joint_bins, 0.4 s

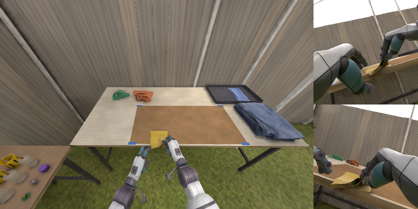R joints -16 10 -13 116 15 -6 4, 494 -61 846, 67 37 -65, 70 0 72, 0, tips 19 52 153, 35 62 155, 5 67 155. L joints -23 14 -17 112 13 14 4, 419 58 814, 73 -40 -55, -60 0 -80, 62, tips 21 -17 153, 30 -99 155, 6 -99 154. Torso joints 564. Base. Head 0 42. Camera 117 0 1551, 74 0 -67, 0 -100 0

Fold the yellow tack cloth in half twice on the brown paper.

126 131 124 119 126 152 126 0 128 128 128 128 128 128 128 128 128 133 123 123 115 125 138 126 133 128 128 128 128 128 128 128 128 128 128 128 128 128 128 128
